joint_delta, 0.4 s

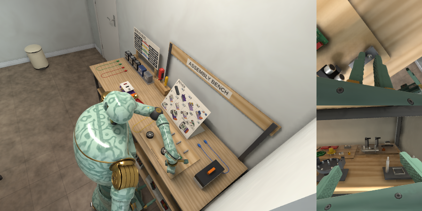R joints -19 39 -59 83 35 79 113, 207 -218 733, 96 26 -7, 27 -94 19, 110. L joints 81 -15 -100 77 -139 92 33, 379 -170 895, 14 -9 -99, -58 -81 -1, 17. Torso joints 354. Base. Camera 40 -531 2033, 28 61 -74, 94 -32 9

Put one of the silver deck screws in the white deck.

L496500498497498496501500 B500500500
